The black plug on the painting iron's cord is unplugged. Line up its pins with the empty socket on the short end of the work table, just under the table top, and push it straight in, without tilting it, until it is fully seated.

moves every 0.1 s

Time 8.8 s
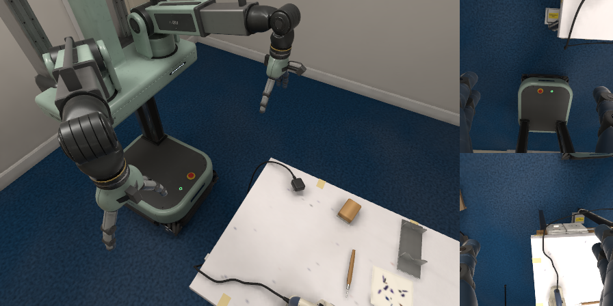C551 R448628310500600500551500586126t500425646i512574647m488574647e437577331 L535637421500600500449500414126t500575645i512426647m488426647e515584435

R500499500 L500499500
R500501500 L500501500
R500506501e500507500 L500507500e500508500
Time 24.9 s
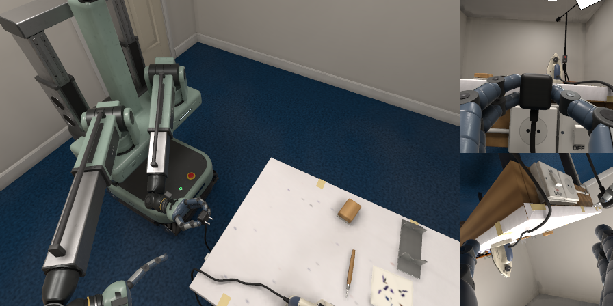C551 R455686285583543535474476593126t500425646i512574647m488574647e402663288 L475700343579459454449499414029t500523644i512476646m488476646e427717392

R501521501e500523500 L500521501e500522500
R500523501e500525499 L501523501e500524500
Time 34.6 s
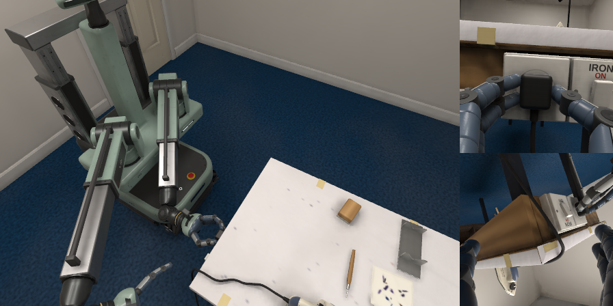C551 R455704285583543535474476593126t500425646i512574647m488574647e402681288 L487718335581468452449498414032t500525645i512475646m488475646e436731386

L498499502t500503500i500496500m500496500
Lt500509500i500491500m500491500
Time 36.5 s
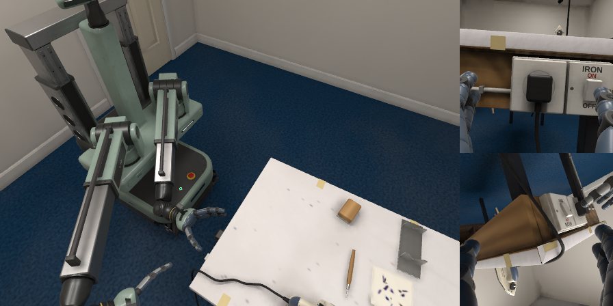C551 R455704285583543535474476593126t500425646i512574647m488574647e403681288 L481718341581468452448498414126t500576645i512426646m488426647e431731392

L486500511
L487499512
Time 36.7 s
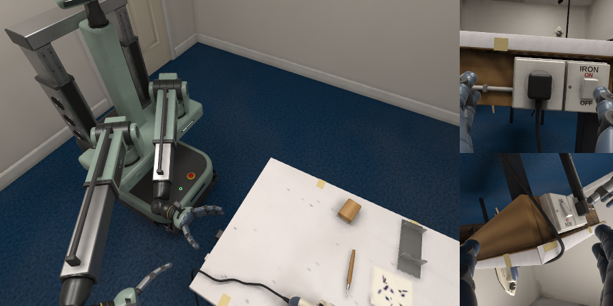C551 R455704285583543535474476593126t500425646i512574647m488574647e403681288 L478718343581468452448498414126t500575646i512426646m488426647e428731393

L488499512
L489499512
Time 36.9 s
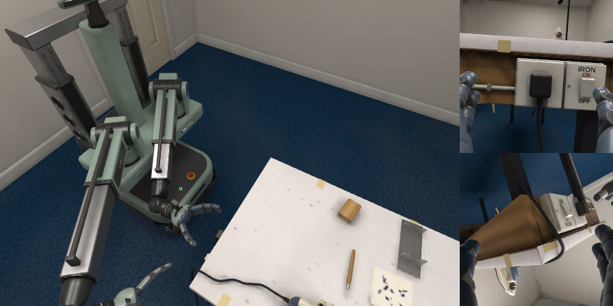C551 R455704285583543535474476593126t500425646i512574647m488574647e403681288 L476718345581468452448498414126t500575645i512426646m488426647e427731396

L489499511
L490499511
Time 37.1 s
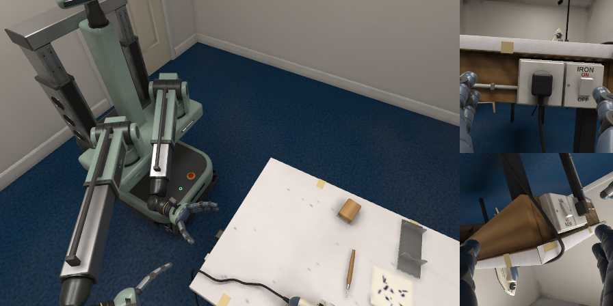C551 R455704285583543535474476593126t500425646i512574647m488574647e403681288 L474718347581468452448498414126t500575645i512426646m488426647e425731397

L492499509
L494499507
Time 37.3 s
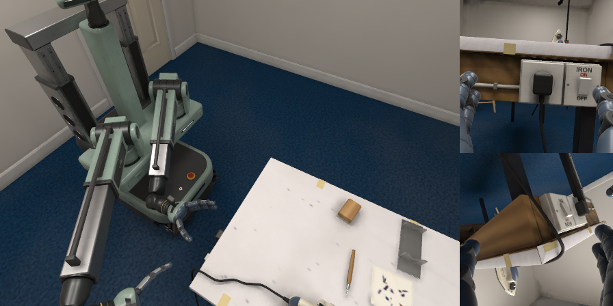C551 R455704285583543535474476593126t500425646i512574647m488574647e403681288 L472718348581467452448498414126t500575645i512426646m488426647e424731399

L495499504
L496499503
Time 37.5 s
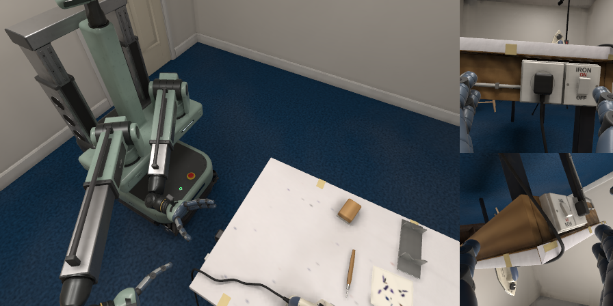C551 R455703285583543535474476593126t500425646i512574647m488574647e403681288 L471718349581468452448498414126t500575645i512426646m488426647e423730400

hold
hold
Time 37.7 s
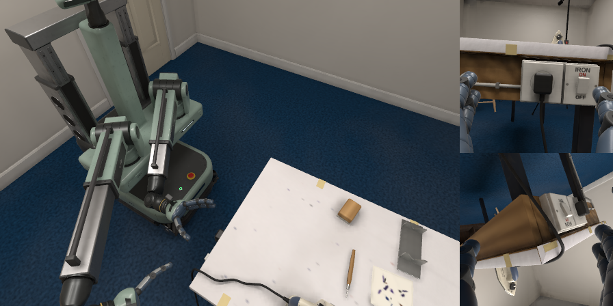C551 R455704285583543535474476593126t500425646i512574647m488574647e403681288 L471718349581468452448498414126t500575645i512426646m488426647e422730400

hold
hold
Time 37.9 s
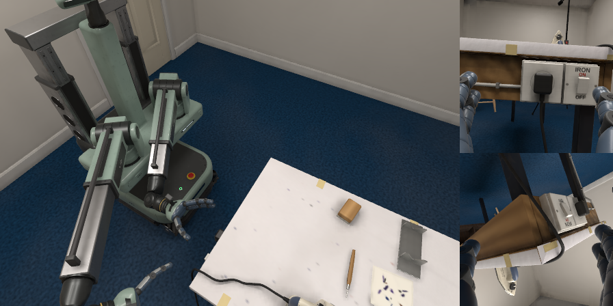C551 R455704285583543535474476593126t500425646i512574647m488574647e403681288 L471718349581468452448498414126t500575645i512426646m488426647e422730400

hold
hold
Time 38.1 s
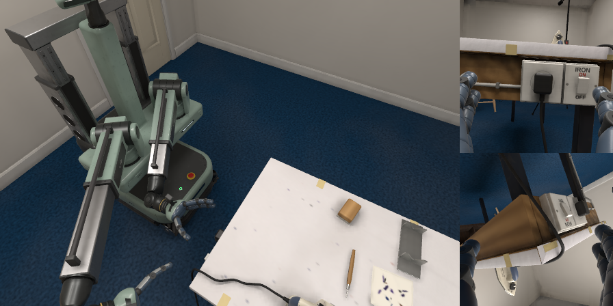C551 R455704285583543535474476593126t500425646i512574647m488574647e403681288 L471718349581467452448498414126t500575645i512426646m488426647e422730400

hold
hold
